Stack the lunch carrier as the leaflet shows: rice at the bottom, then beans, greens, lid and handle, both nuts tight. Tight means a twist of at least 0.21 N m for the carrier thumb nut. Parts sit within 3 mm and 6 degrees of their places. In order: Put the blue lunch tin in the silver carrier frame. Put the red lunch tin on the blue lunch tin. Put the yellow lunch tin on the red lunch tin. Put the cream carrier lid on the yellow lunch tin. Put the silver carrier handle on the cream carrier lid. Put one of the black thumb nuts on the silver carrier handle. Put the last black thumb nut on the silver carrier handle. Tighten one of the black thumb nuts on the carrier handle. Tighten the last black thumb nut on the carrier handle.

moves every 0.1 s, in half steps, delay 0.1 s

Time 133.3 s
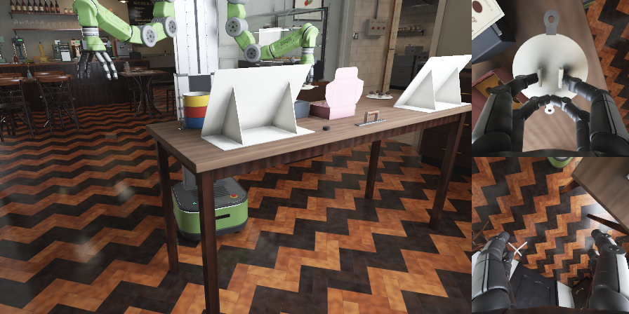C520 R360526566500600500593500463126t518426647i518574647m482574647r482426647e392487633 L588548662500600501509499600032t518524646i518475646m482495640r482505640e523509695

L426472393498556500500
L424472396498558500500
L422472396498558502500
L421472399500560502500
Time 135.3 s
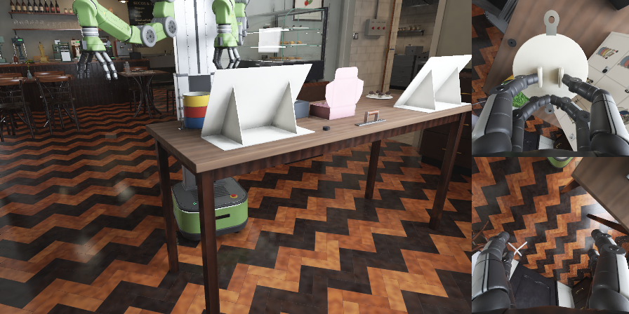C520 R360526566500600500593500463126t518426647i518574647m482574647r482426647e392487633 L483523588501600501585500448032t518524646i518475646m482495640r482505640e493486658

L380496467498546502500
L394514472498546502500
L415530477498544502500
L446542487498534502500
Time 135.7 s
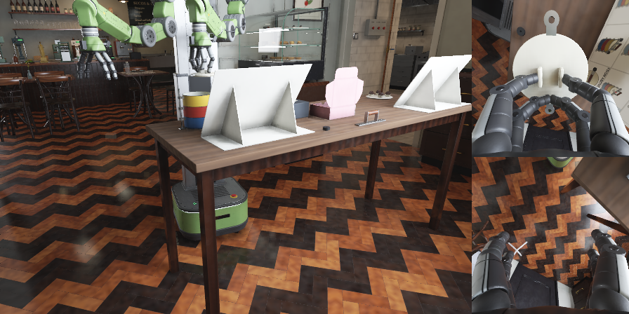C520 R360526566500600500593500463126t518426647i518574647m482574647r482426647e392487633 L459525582501600502565501424032t518524646i518475646m482495640r482505640e482483651

L474542495497522503500
L494530501496512501500
L502514502
L502504502
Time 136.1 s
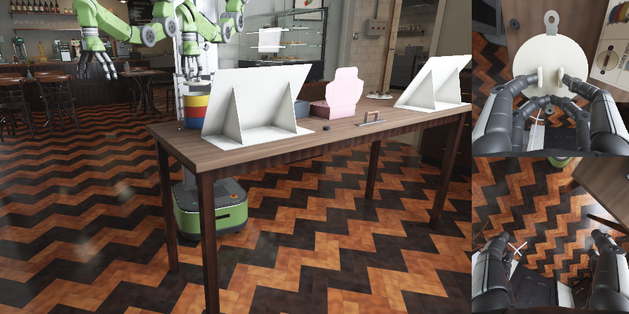C520 R360526566500600500593500463126t518426647i518574647m482574647r482426647e392487633 L453532580501600501552500415032t518524646i518475646m482495640r482505640e481485651

hold
hold
hold
hold
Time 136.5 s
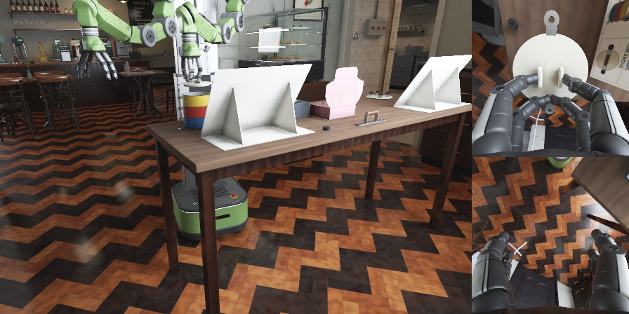C520 R360526566500600500593500463126t518426647i518574647m482574647r482426647e392487633 L453533580501600500552500415032t518524646i518475646m482495640r482505640e481486651

L503498503
hold
hold
L503498505
hold
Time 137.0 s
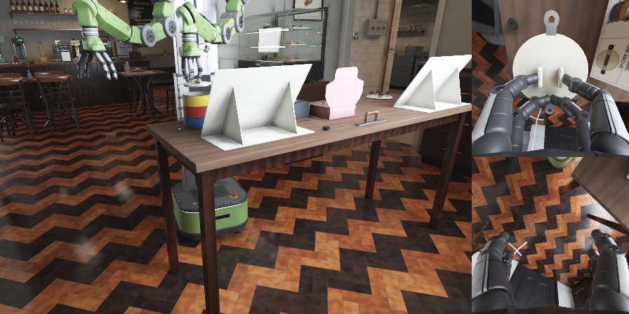C520 R360526566500600500593500463126t518426647i518574647m482574647r482426647e392487633 L453533580501600500553500415032t518524646i518475646m482495640r482505640e481486651

hold
hold
L500502500500502502500
L498508498
L498512500
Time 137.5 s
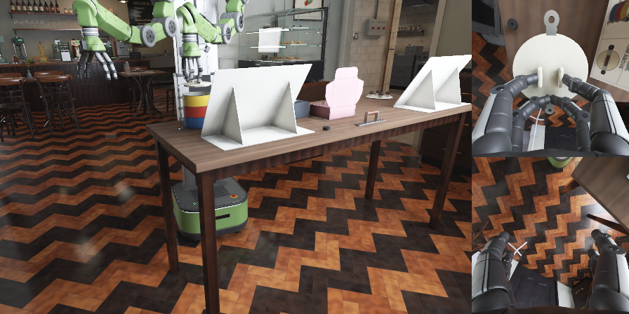C520 R360526566500600500593500463126t518426647i518574647m482574647r482426647e392487633 L453533580500600500552500414032t518524646i518475646m482495640r482505640e481486651

L500512502
L501510504
L503508503
L501504504
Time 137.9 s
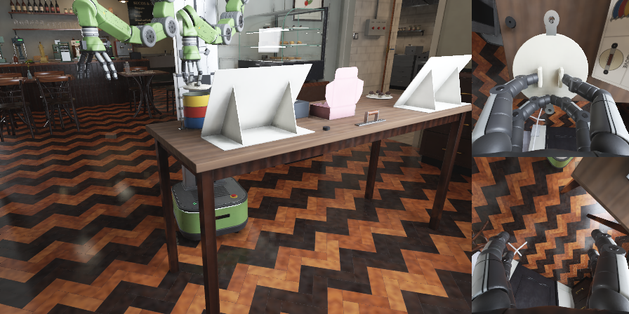C520 R360526566500600500593500463126t518426647i518574647m482574647r482426647e392487633 L453536580500600500552501414032t518524646i518475646m482495640r482505640e481487651

hold
hold
L503498503
L503500503
L503512503
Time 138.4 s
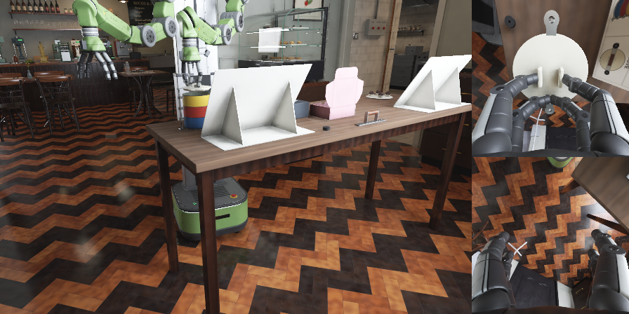C520 R360526566500600500593500463126t518426647i518574647m482574647r482426647e392487633 L453537580500600500552500414032t518524646i518475646m482495640r482505640e481487651

L501526504
L501528504
L500520502t500477492i500533486m500515492r500485492
L503510503t500492498i500512497m500505498r500495498
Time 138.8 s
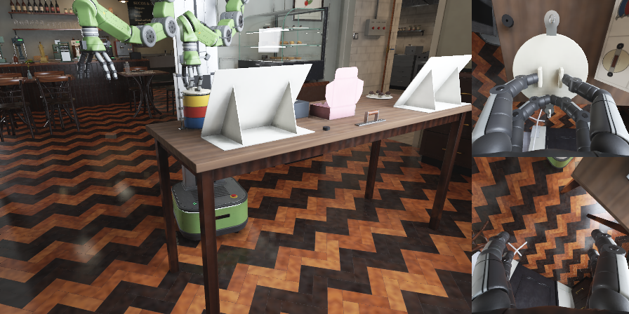C520 R360526566500600500593500463126t518426647i518574647m482574647r482426647e392487633 L453542580500600500552500414032t518524646i518475646m482495640r482505640e481489651

Lt500501500i500499500m500499500r500501500
Li500499500
L501498504t500501500i500499500m500499500r500501500
Lt500502500i500499500m500498500r500502500
Lt500505500i500495500m500492502r500508502
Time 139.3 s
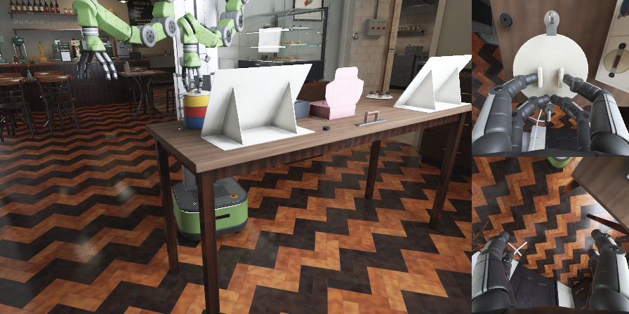C520 R360526566500600500593500463126t518426647i518574647m482574647r482426647e392487633 L453543580500600500552500414038t518526646i518473646m482493641r482508641e481489651

Lt500508500i500494500m500482504r500517504
Lt500505500m500482504r500518504
Lt500501500m500486503r500514503
Lt500499500i500497500m500490502r500510502
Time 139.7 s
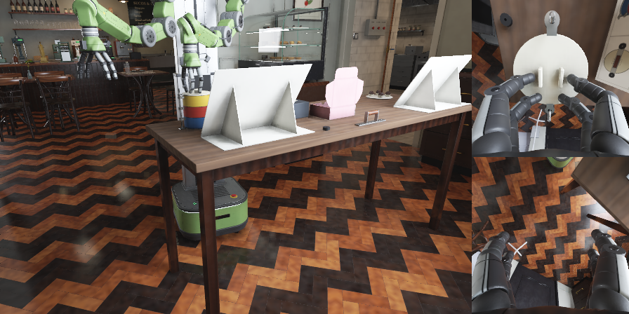C520 R360526566500600500593500463126t518426647i518574647m482574647r482426647e392487633 L453543580500600500552500414050t518533646i518467646m482474645r482526645e481489651

L502496502t500505500i500492500m500488501r500512501
Li500494500
Li500497500
L501498504
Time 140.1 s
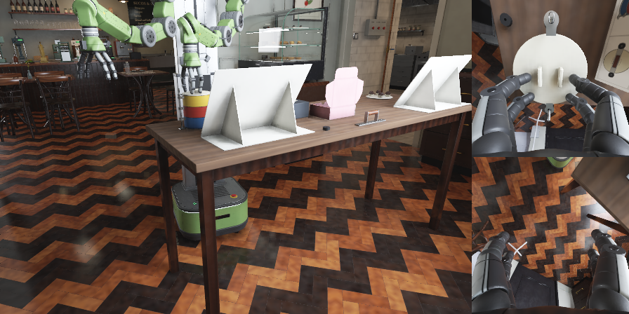C520 R360526566500600500593500463126t518426647i518574647m482574647r482426647e392487633 L453542580500600500552500414060t518537646i518462646m482464646r482536646e481489651

hold
hold
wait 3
L503468503
L503436503t500497500i500503500m500503500r500498500
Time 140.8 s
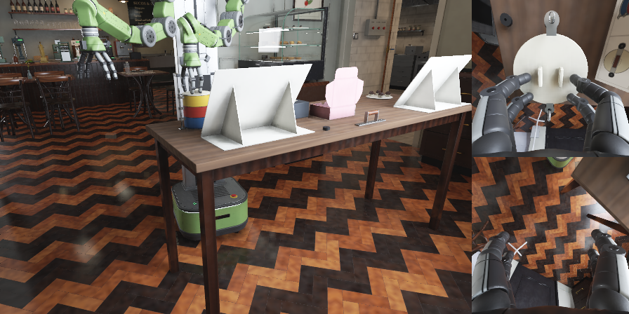C520 R360526566500600500593500463126t518426647i518574647m482574647r482426647e392487633 L453541580500600501552500414060t518538646i518462646m482463646r482537646e481488651

L500404502500490500500t500495500i500505500m500505500r500495500
L501394504500480500500i500505500
L500402502500480500500t500499500i500502500m500501500r500499500
L501426504502486500500t500492499i500511498m500511498r500489499
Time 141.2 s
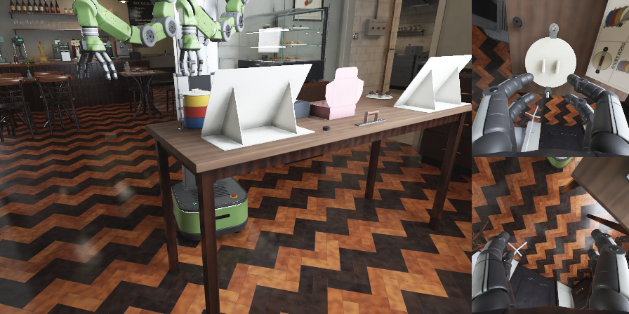C520 R360526566500600500593500463126t518426647i518574647m482574647r482426647e392487633 L453523580499600499559500419052t518533646i518466647m482467646r482533646e481483650

L501458504t500499500i500502500m500501500r500499500
L501482504t500494499i500509499m500508499r500491499
Lt500503501i500497501m500496501r500504501
hold
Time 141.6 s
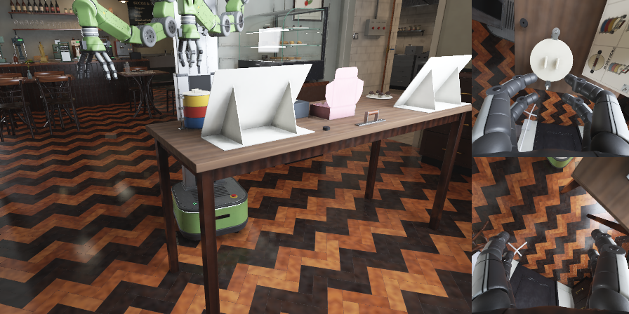C520 R360526566500600500593500463126t518426647i518574647m482574647r482426647e392487633 L453516580500600500562501422040t518529646i518473646m482473646r482527646e480477648

Lr500505501
Lt500501500 B505504497
B515511492
B526519487
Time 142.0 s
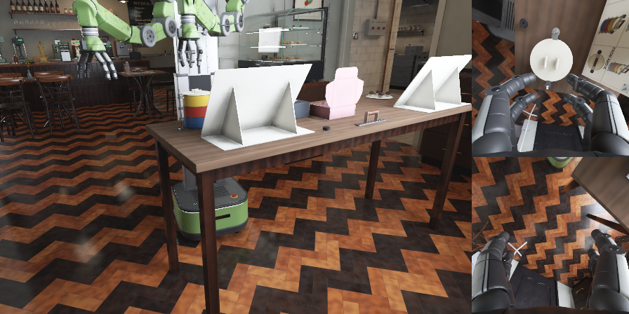C520 R360526566500600499592499462126t518426647i518574647m482574647r482426647e393487632 L453516579500600500562500421047t518532647i518469647m482468646r482532647e482477646

B536526483
B544532479
B550536476
B552537474
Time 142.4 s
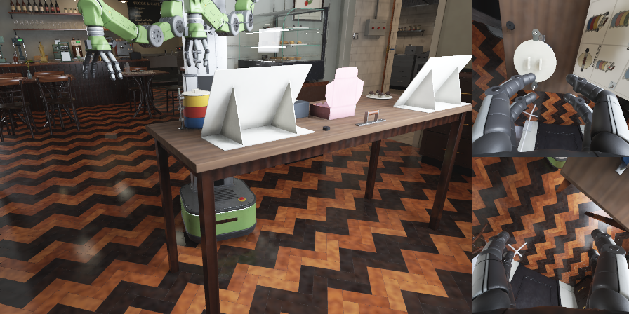C520 R371526559500600500590500457126t518426647i518574647m482574647r482426647e407487624 L464516566500600500557500418048t518532647i518469647m482468646r482532647e496477633

B552537474
B549535475
B544532478
B536526482
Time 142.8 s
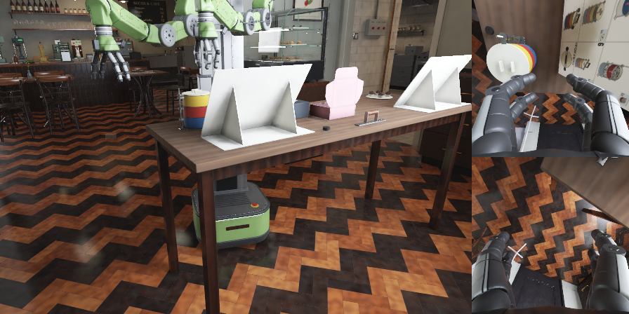C520 R381526551500600500587500450126t518426647i518574647m482574647r482426647e421487613 L475516551500600501551501414048t518532647i518469647m482468646r482532647e510477616

B527520487
B516512492
hold
hold
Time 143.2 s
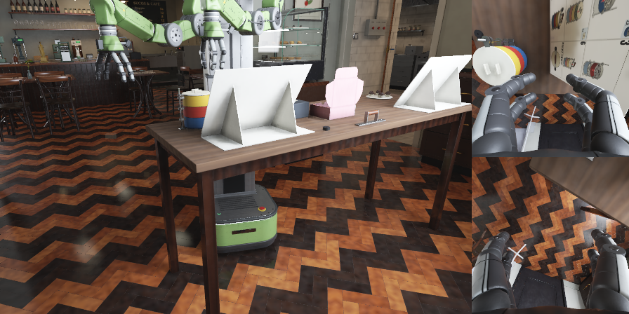C520 R385526547500600500585500448126t518426647i518574647m482574647r482426647e426487609 L479516545500600501549501413048t518532647i518469647m482468646r482532647e516477609

hold
hold
hold
hold
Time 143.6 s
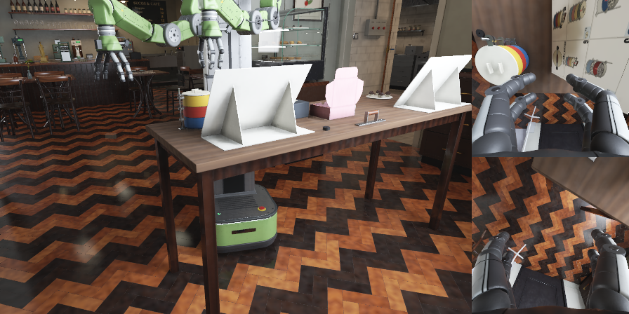C520 R383526549500600499585499448126t518426647i518574647m482574647r482426647e426487609 L477516547500600500549500413048t518532647i518469647m482468646r482532647e516477609

hold
hold
hold
hold
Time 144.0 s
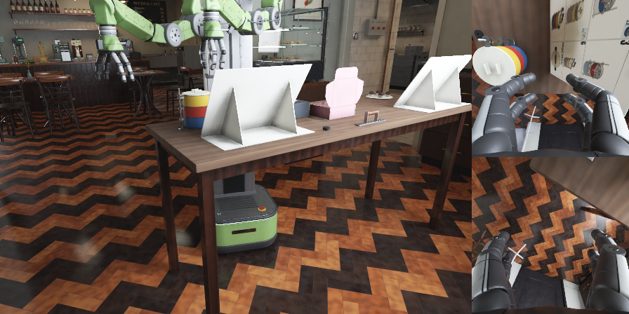C520 R385526547500600500585500448126t518426647i518574647m482574647r482426647e426487608 L479516546500600501549501413048t518532647i518469647m482468646r482532647e516477609

L515480495
L539464481498500500500
L573458460
L601466445
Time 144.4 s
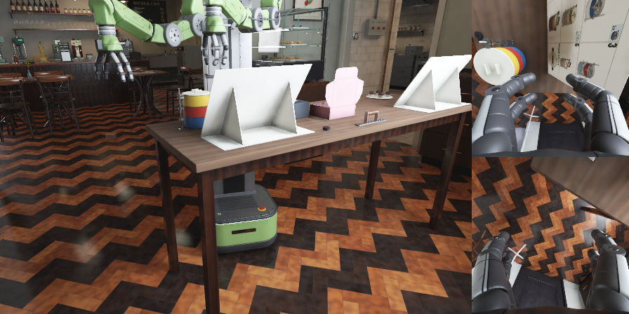C520 R384526548500600500585500448126t518426647i518574647m482574647r482426647e426487608 L485511542500600500549500413048t518532647i518469647m482468646r482532647e519473607

L615472436
L619480435
L619486433
L619488435
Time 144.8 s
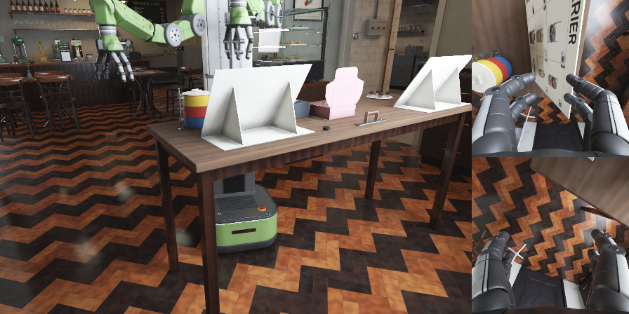C520 R384526548500600500585500448126t518426647i518574647m482574647r482426647e426487608 L508507527499600500549501413048t518532647i518469647m482468646r482532647e529467598

L622492441
L626498448
L631504461
L634510477
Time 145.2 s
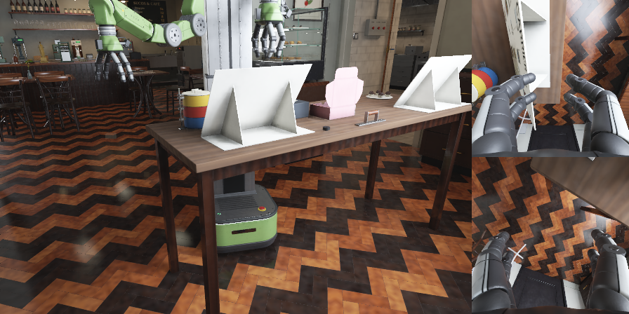C520 R384526548500600500585500448126t518426647i518574647m482574647r482426647e426487608 L533506515500600501549501413048t518532647i518469647m482468646r482532647e541462590

L636518497
L636524512
L631532529
L627534540
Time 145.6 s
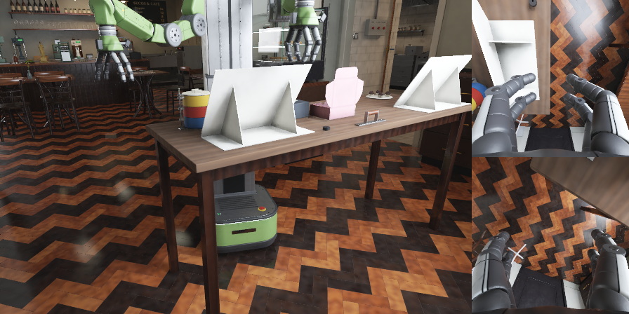C520 R384526548500600500585500448126t518426647i518574647m482574647r482426647e426487608 L558510514499600500549500413048t518532647i518469647m482468646r482532647e551464590

L622540553
L618540562
L612544572
L607546577
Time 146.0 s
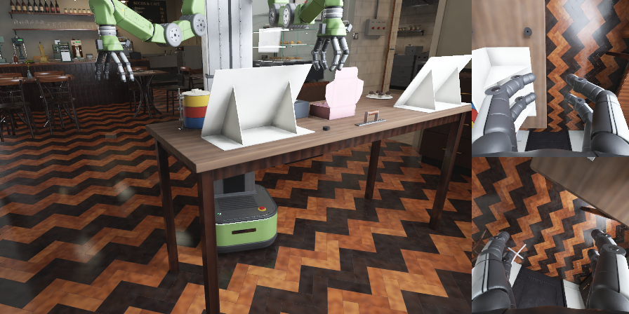C520 R384526548500600500585500448126t518426647i518574647m482574647r482426647e426487608 L585520526499600499549500413048t518532647i518469647m482468646r482532647e566474600

L602548582
L598548585
L596550586
L596550586
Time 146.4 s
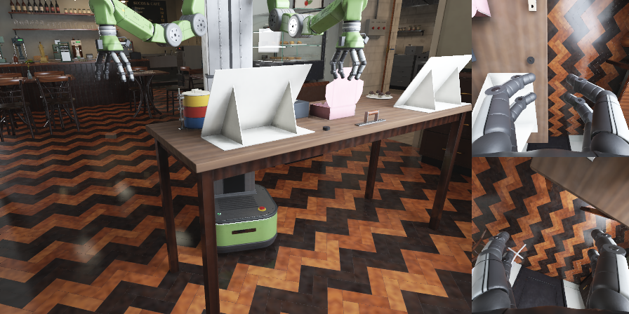C520 R384526548500600500585500448126t518426647i518574647m482574647r482426647e426487608 L604529540499600499549500413048t518532647i518469647m482468646r482532647e572481609

L597550587
L595548588
L595550588502498498500
L596548586
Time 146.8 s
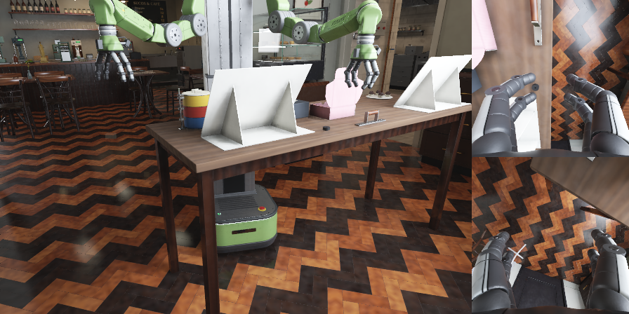C520 R384526548500600500585500448126t518426647i518574647m482574647r482426647e426487608 L626540559500600500549500413048t518532647i518469647m482468646r482532647e580489621

L596550586
L594550586500500500500
L592554584
L587552579
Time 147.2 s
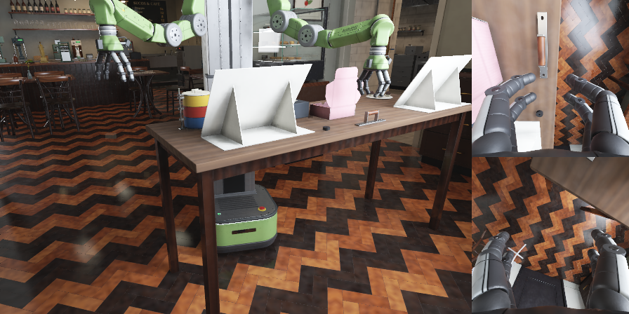C520 R384526548500600500585500448126t518426647i518574647m482574647r482426647e426487608 L646551576499600500549500413048t518532647i518469647m482468646r482532647e589491628

L567548563
L546538541
L521522520
L506506507
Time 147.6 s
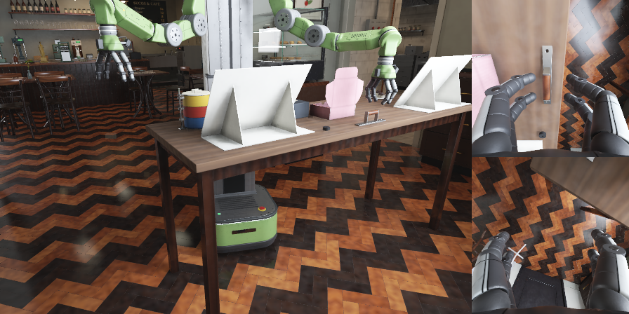C520 R385526548500600500585500448126t518426647i518574647m482574647r482426647e426487608 L657559585499600500549500413048t518532647i518469647m482468646r482532647e595491630

hold
hold
hold
hold
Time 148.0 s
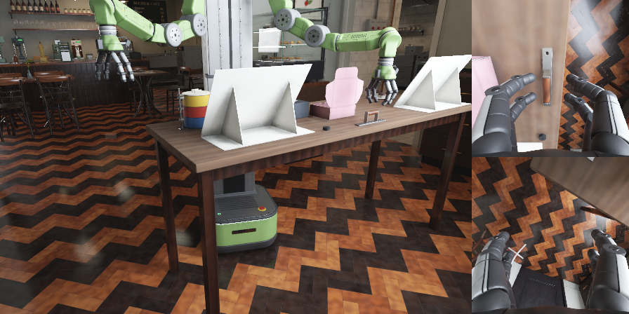C520 R384526548500600500585500448126t518426647i518574647m482574647r482426647e426487608 L657559585500600500549500413048t518532647i518469647m482468646r482532647e594491631

hold
L498498500
hold
hold
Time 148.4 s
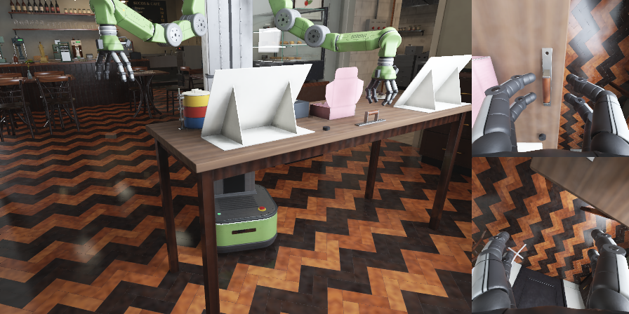C520 R385526548500600500585500448126t518426647i518574647m482574647r482426647e426487608 L657559585500600500549500413048t518532647i518469647m482468646r482532647e594491630

hold
L479506496
L459514492
L457526491
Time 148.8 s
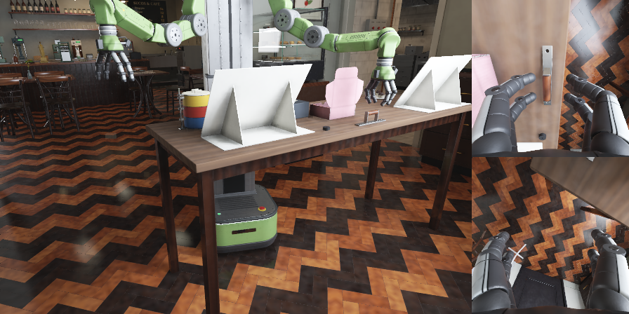C520 R385526548500600500585500448126t518426647i518574647m482574647r482426647e426487608 L653561584500600500549500413048t518532647i518469647m482468646r482532647e591493631

L470532494500498500500
L483538498
L494536501
L500526502
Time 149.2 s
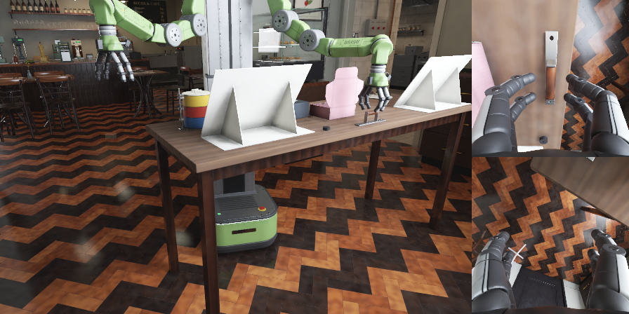C520 R384526548500600500585500448126t518426647i518574647m482574647r482426647e426487608 L649568583500600500550500413048t518532647i518469647m482468646r482532647e589496631

L500514502
L500504502
hold
hold
Lt500497500i500503500m500502500r500497500
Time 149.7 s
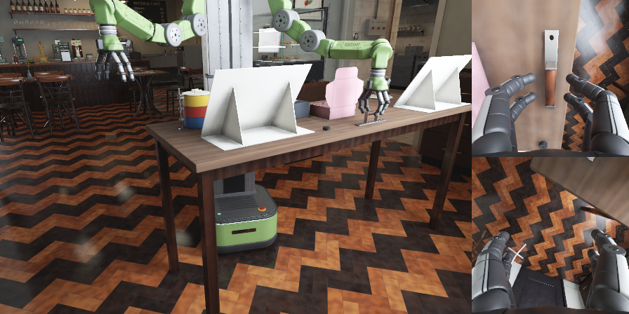C520 R384526548500600500585500448126t518426647i518574647m482574647r482426647e426487608 L649570583500600500550500413048t518532647i518469647m482468646r482532647e589496631

Lt500496499i500505499m500505499r500495499
L500500502t500487496i500519495m500518495r500481495
Lt500499500i500501500m500501500r500499500
Lt500491499i500511498m500511498r500488498
Lt500505502i500492502m500493502r500507502
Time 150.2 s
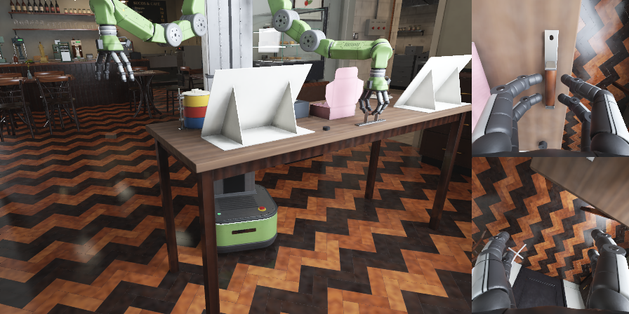C520 R384526548500600500585500448126t518426647i518574647m482574647r482426647e426487608 L649570583500600500550500413027t518523645i518480644m482479644r482521644e589496631

Lm500495502
Lt500506501i500492502r500508502
hold
Lt500497500i500502500m500502500r500498500
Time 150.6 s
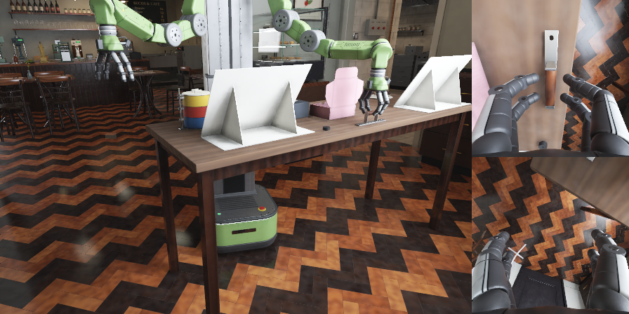C520 R384526548500600500585500448126t518426647i518574647m482574647r482426647e426487608 L649570583500600500550500413039t518528646i518473647m482473647r482527647e589496631

Lt500495500i500505500m500505500r500495500
L498500502m500505500r500495500
Lt500496500i500505500m500505500r500495500
Li500505499m500505499r500495499
